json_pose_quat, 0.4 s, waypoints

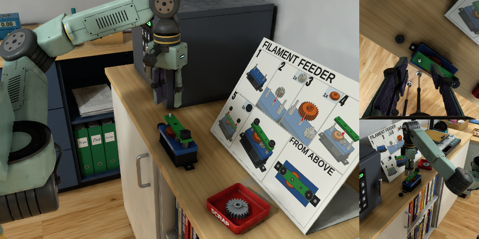R 575 226 997, 1 0 -100, 62 -79 1, 42. Base. Camera 340 -564 1405, 27 82 -50, 95 -32 0
{"arm": {"position": [0.575, 0.226, 0.997], "rotation": [0.002, 0.945, 0.326, 0.004], "gripper": 0.042}, "base": [0.000, 0.000, 0.000]}

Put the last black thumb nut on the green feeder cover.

{"arm": {"position": [0.573, 0.283, 0.993], "rotation": [0.000, 0.866, 0.500, 0.003]}}
